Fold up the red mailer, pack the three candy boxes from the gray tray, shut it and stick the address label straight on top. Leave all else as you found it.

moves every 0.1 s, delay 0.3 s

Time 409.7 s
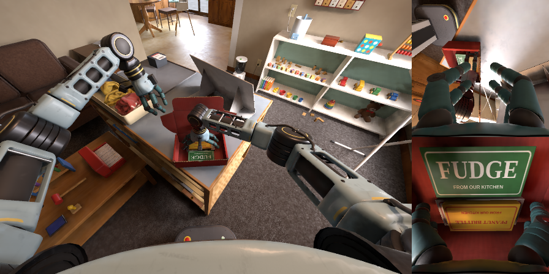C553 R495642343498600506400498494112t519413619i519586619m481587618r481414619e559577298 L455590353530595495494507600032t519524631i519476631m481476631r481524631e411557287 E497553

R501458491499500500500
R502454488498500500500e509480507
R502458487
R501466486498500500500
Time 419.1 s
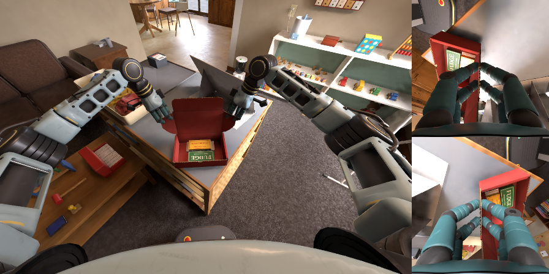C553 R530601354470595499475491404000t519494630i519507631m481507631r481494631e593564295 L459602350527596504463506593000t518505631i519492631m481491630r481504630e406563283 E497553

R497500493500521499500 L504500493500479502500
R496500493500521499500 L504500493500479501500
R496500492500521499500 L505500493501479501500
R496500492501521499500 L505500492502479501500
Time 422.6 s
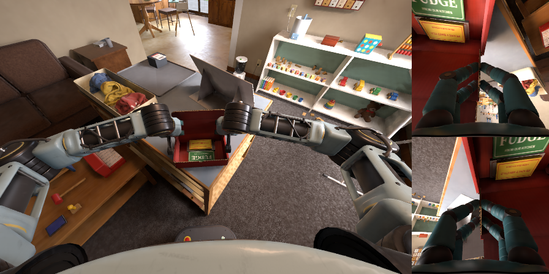C553 R522604338499582558400496503000t519494630i519507631m481507632r481494631e596570291 L470605335493583556401502484000t518505631i519492631m481491630r481504630e402569279 E497553

R500513487515500501500 L500515488516500500500
R500513488515500501500 L500516489516500501500
R500513489515500501500 L500516489516500501500
R500514489516500500500 L500517490516500502500t500482490m500527483
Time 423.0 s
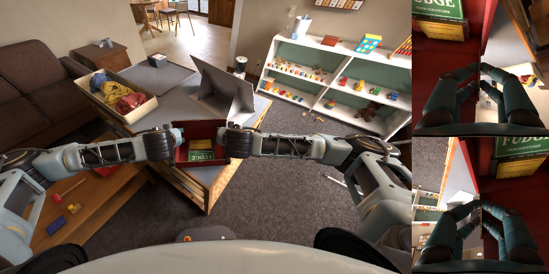C553 R522608334497570572400494502000t519494630i519507631m481507632r481494631e599573288 L470609331492571570401504485000t518505631i519492631m481491630r481504630e399573275 E497553

R501515490516499500500 L499518490516501502500
R501515490516498499500 L499518491516502503500
R501515491515497498500 L499518492515503503500e500508494
R501513492513498498500 L499516493513503503500
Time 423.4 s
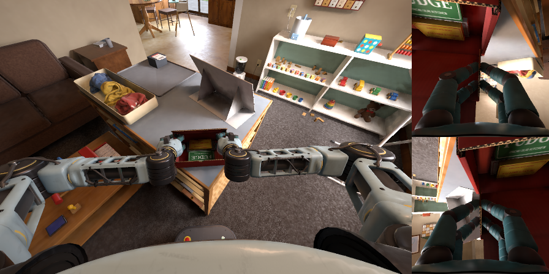C553 R522612331497556583400493501000t519494630i519507631m481507632r481494631e599578286 L470613328491557581401506485000t518505631i519492631m481491630r481504630e399577272 E497553

R501511494510498499500 L499513495510502503500
R500507496506499499500 L499509497506501502500
hold
R500501499501500500500
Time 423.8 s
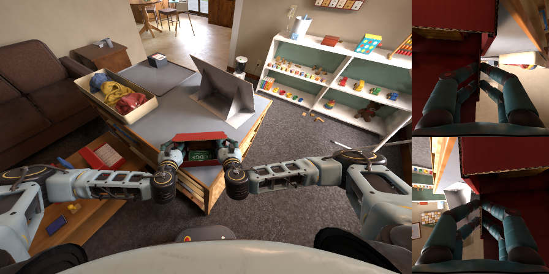C553 R523616328495541591400495497000t519494630i519507631m481507632r481494631e599582283 L470617325492542590401505489000t518505631i519492631m481491630r481504630e399581270 E497553

Rt500516491r500528482 L500503500
hold
hold
Rt500508496i500486493m500484492r500515492
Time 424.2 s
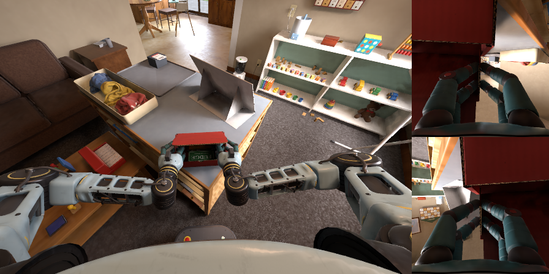C553 R523617328495536593400496496000t519494630i519507631m481507632r481494631e599583282 L470618325492537592401504490000t518505631i519492631m481491630r481504630e399582269 E497553

Rt500501500i500501500m500501500r500501500
Rt500498500i500502500m500502500r500498500
Rt500496500i500504500m500504500r500496500
Rt500490500i500510500m500511499r500488499
Rt500489499i500509500m500510499r500488498 Lt501482490r500476485
Rt500490499m500507499r500492499
Rt500497500m500502500r500498500
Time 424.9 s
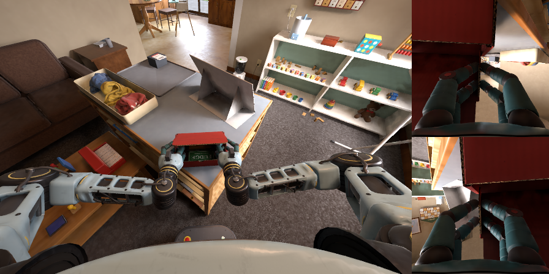C553 R523617328495536593400495496005t519489631i519510631m481510632r481490632e599583282 L470619325492537592401504490000t518505631i519492631m481491630r481504630e399582269 E497553

R499500495t500501501
R498497488t500503501
R498495481e498500501
R500492476
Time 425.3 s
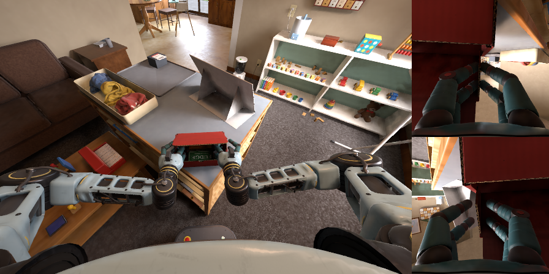C553 R523617328495536593400495496022t519479631i519518631m481519631r481481631e599583282 L470619325492537592401504490000t519505631i519492631m481491630r481504630e399582269 E497553

R506493478500499500500
R513496483500498500500
R521499491500497500500
R528500498500496500500
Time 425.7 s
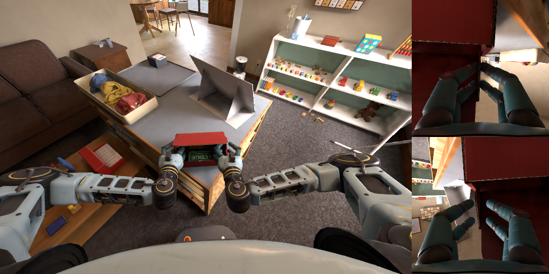C553 R522615322494536593400495496020t519482631i519518631m481518631r481482631e599583282 L470619325492537592401504490000t519505631i519492631m481491630r481504630e399582269 E497553

R531501503500496500500
R530501507500496500500
R523501507
R514501504
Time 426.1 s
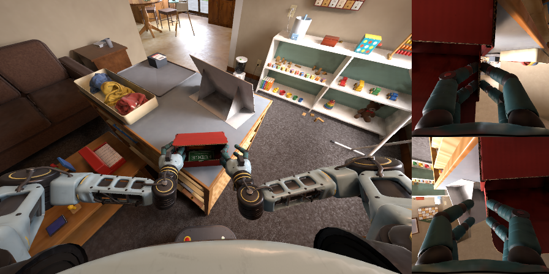C553 R529615319491536593400495492020t519482631i519518631m481518631r481482631e606580278 L470619325492537592401504490000t519505631i519492631m481491630r481504630e399582269 E497553

hold
hold
hold
hold
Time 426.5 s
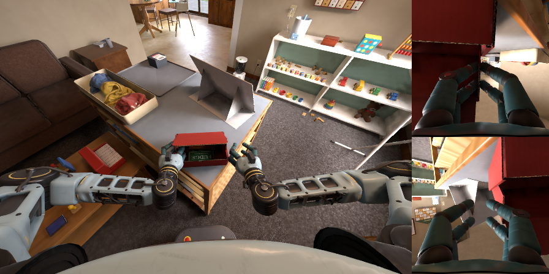C553 R536615321488536592401495489020t519482631i519518631m481518631r481482631e615574272 L470619325492537592401504490000t519505631i519492631m481491630r481504630e399582269 E497553

hold
R499501500
hold
R499501501
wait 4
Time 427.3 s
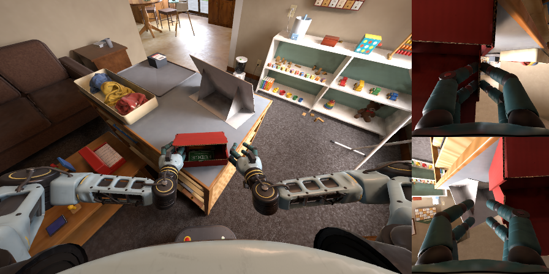C553 R537615321488536592401495489020t519482631i519518631m481518631r481482631e615573271 L470619325492537592401504490000t519505631i519492631m481491630r481504630e399582269 E497553

Re502506493
R499501499e504515482
Re505521473
Re504523469
Re503523468
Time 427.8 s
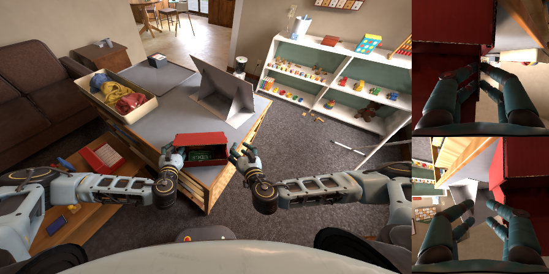C553 R536615321488536592401495489020t519482631i519518631m481518631r481482631e615574271 L470619325492537592401504490000t519505631i519492631m481491630r481504630e399582269 E497553

Re501523467
Re499524466
Re496524464
Re493524462
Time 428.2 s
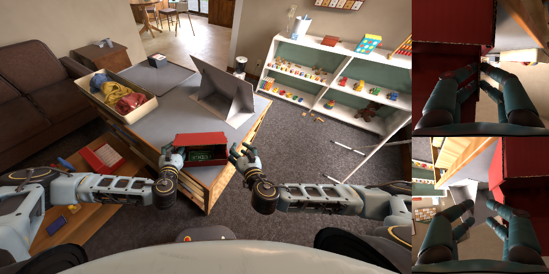C553 R536615322488537592401495489020t519482631i519518631m481518631r481482631e616581262 L470619325492537592401504490000t519505631i519492631m481491630r481504630e399582269 E497553

Re490525460
Re486525457
Re481526454
Re476526450
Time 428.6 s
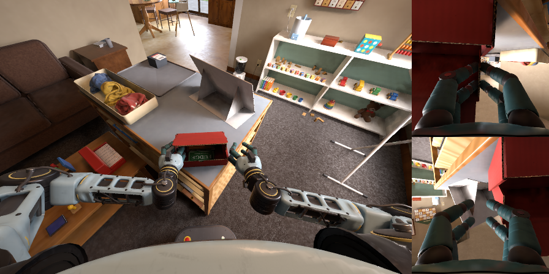C553 R536615322488537592401495489020t519482631i519518631m481518631r481482631e615589250 L470619325492537592401504490000t519505631i519492631m481491630r481504630e399582269 E497553

Re469526448 Lm500527482
Re467522451 Lt500483491
R501501499
Re486507482
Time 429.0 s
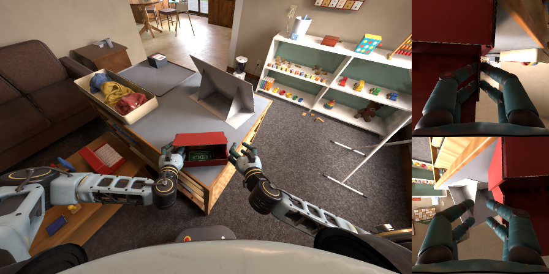C553 R536615322488537592401495489020t519482631i519518631m481518631r481482631e610598236 L470619325492537592401504490000t519505631i519492631m481491630r481504630e399582269 E497553

hold
R499501499501500500500
hold
hold
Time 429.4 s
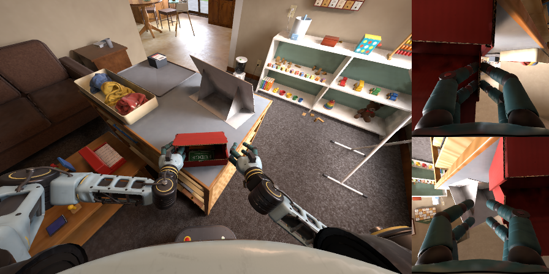C553 R537614322488536592401495489020t519482631i519518631m481518631r481482631e602603223 L470619325492538592401503490000t519505631i519492631m481491630r481504630e399582269 E497553

R502501502498500503500
R504501505495501506500
R507500509491501510500
R508499511488501513500
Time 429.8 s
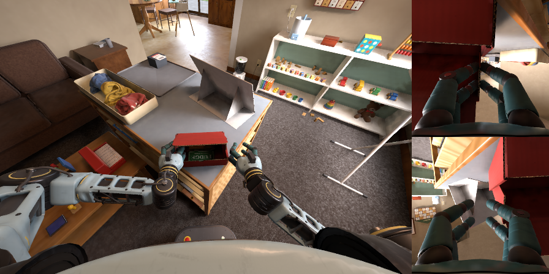C553 R536615321488536593401495489020t519482631i519518631m481518631r481482631e601603222 L470619325492537592401504490000t519505631i519492631m481491630r481504630e399582269 E497553

R509498512486501515500
R509497512485501516500
R509497511485501516500
R507496510485501516500
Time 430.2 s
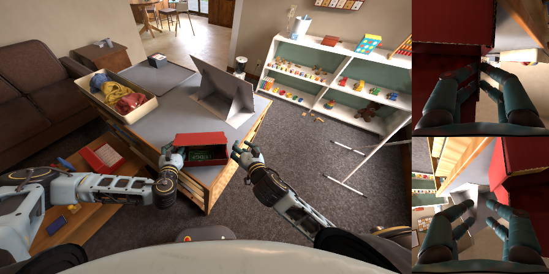C553 R539615325484544589402483491020t519482631i519518631m481518631r481482631e603603225 L470619325492537592401504490000t519505631i519492631m481491630r481504630e399582269 E497553

R506496507485501517500
R504496505485501517500
R503496502486501517500
R501495500486501517500
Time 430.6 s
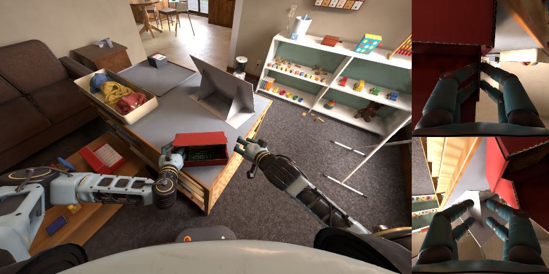C553 R541614328476555580407464497020t519482631i519518631m481518631r481482631e607601231 L470619325492537592401504490000t519505631i519492631m481491630r481504630e399582269 E497553

R500494498487501518500
R499493497487501518500
R499492496487502518500
R499491495487502518500
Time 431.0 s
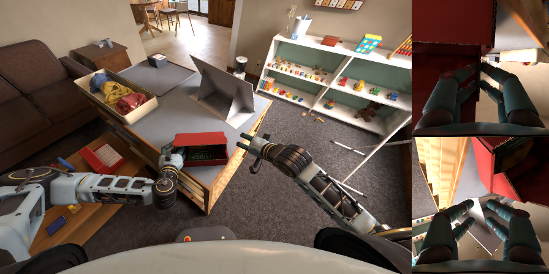C553 R542612329466562571416447506020t519482631i519518631m481518631r481482631e609598235 L470619325492537592401504490000t519505631i519492631m481491630r481504630e399582269 E497553

R499491495487502518500
R498491494487502518500
R498491494487502518500
R498490493488502518500
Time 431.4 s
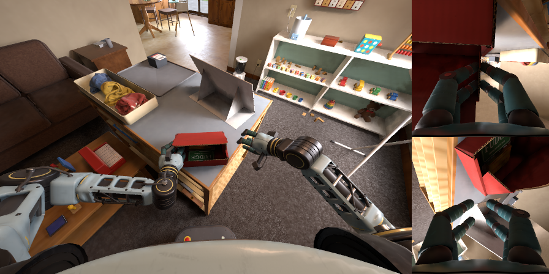C553 R542609328454564562428432517020t519482631i519518631m481518631r481482631e611597235 L470619325492537592401504490000t519505631i519492631m481491630r481504630e399582269 E497553

R497490492488501518500
R497490492488501518500e494506497
R496490492488501519500
R494491491488501519500
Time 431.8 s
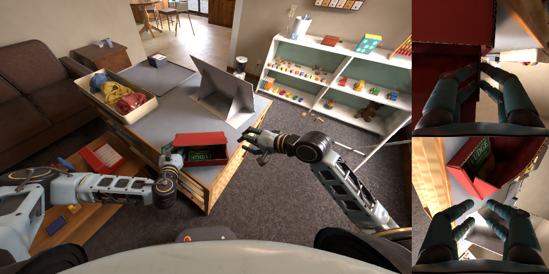C553 R541606326442562554444422529020t519482631i519518631m481518631r481482631e611597235 L470619325492537592401504490000t519505631i519492631m481492630r481504630e399582269 E497553

R492491490489501519500
R491491488489501519500
R489491487489501519500
R488490486489501519500
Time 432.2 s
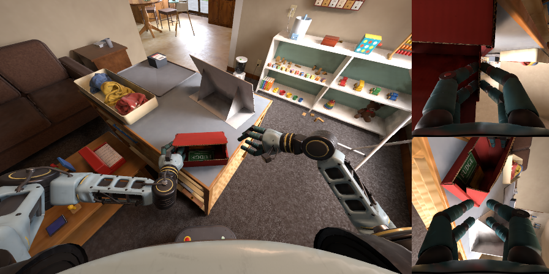C553 R539602323430555546462417541020t519482631i519518631m481518631r481482631e609599233 L470619325492537592401504490000t519505631i519492631m481492630r481504630e399582269 E497553

R486490486489501520500
R486491485490501519500
R487492487491501517500
R490494489493500513500
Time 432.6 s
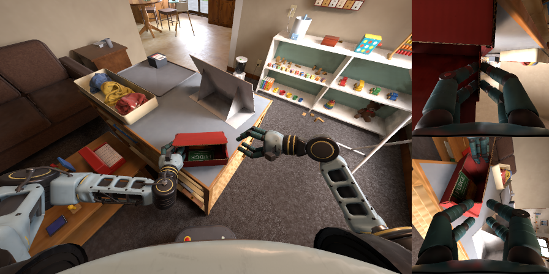C553 R536599319420545541481417553020t519482631i519518631m481518631r481482631e605602230 L470619325492537592401504490000t519505631i519492631m481492630r481504630e399582269 E497553

R493496494496500508500
hold
hold
hold
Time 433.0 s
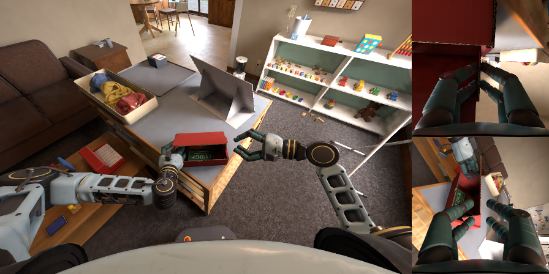C553 R532596315413533538496421561020t519482631i519518631m481518631r481482631e601604226 L470619325492537592401504490000t519505631i519492631m481492630r481504630e399582269 E497553

R500501499
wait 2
R496502500
R491504502
R485507505
R480509508
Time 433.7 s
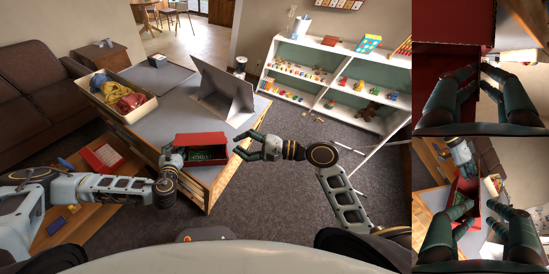C553 R531595314413532537498421562020t519482631i519518631m481518631r481482631e601605226 L470619325492537592401504490000t519505631i519492631m481492630r481504630e399582269 E497553

R477510509
R476510509
R480509508
R484508506 Li500529481r500477486
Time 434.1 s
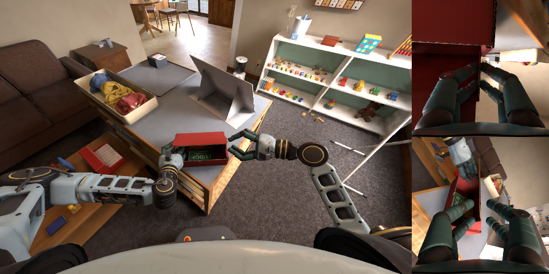C553 R526598316413532537498421562020t519482631i519518631m481518631r481482631e600606228 L470619325492537592401503490000t519505631i519492631m481492630r481504630e399582269 E497553

R490505503
hold
hold
hold
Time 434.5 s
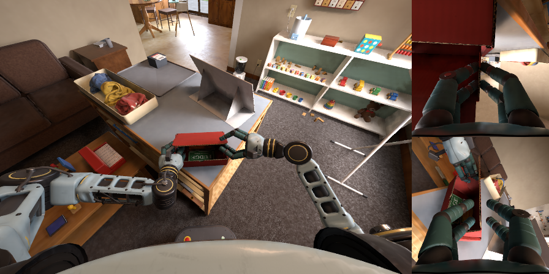C553 R520600319413532537498421562020t519482631i519518631m481518631r481482631e597608232 L470619325492537592401503490000t519505631i519492631m481492630r481504630e399582269 E497553

Rt500506500i500496500m500494500r500505500
hold
Rt500506500i500496500m500494500r500505500
Rt500506500i500496500m500494500r500505500
Rt500506500i500496500m500494500r500505500
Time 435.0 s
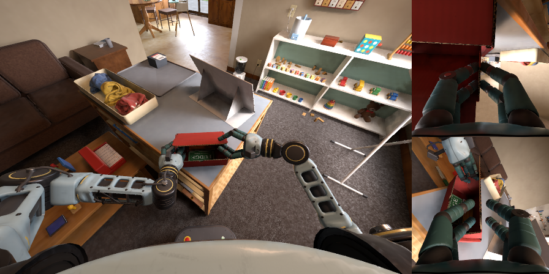C553 R519600319413532537498421562016t519485631i519516631m481516631r481484631e597608233 L470619325492537592401503490000t519505631i519492631m481492630r481504630e399582269 E497553

Rt500506500i500496500m500494500r500505500
Rt500505500i500496500m500497500r500505500
Rt500500499i500496500m500499499r500505499
Ri500495500r500504500
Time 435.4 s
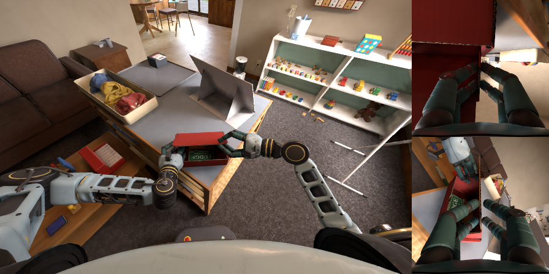C553 R519600319413532537498421562004t519492632i519512631m481510632r481490631e596608233 L470619325492537592401503490000t519505631i519492631m481492630r481504630e399582269 E497553

Rt500511495i500488494m500484492r500512494
Rt500520490i500476486m500471484r500525485
Rt500526484i500467476m500463474r500534474
Rr500532476
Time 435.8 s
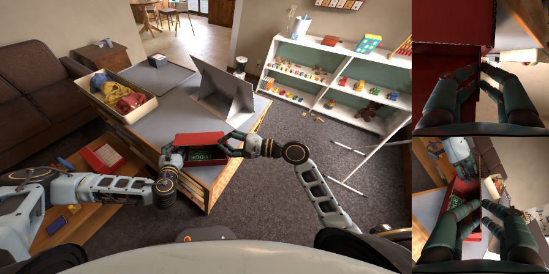C553 R519600319413532537498421562000t519492631i519509631m481510632r481493632e597608233 L470619325492537592401503490000t519505631i519492631m481492630r481504630e399582269 E497553

Rt500524485
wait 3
Lt500487493i500523487m500521488r500482490
Lt500495498i500508496m500508496r500494497
Lt500501500i500499500m500499500r500501500
Lt500503500i500497500m500497500r500503500
